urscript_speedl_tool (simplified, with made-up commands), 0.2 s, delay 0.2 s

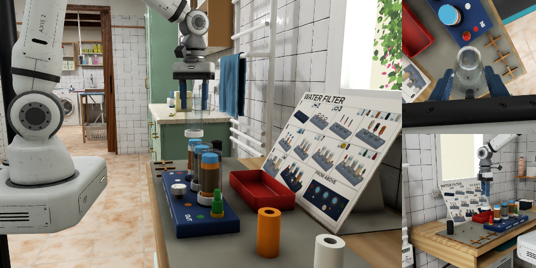R -20 77 894, 0 100 0, -95 0 30, 51. Base. Camera 309, 0 18 98, 100 0 0

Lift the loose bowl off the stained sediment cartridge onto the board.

speedl(in_tool([-0.054, 0.037, 0.131, -0.01, -0.02, 0.71]), a=5)
rq_move(158)
set_base([0.000, 0.000, 0.00])
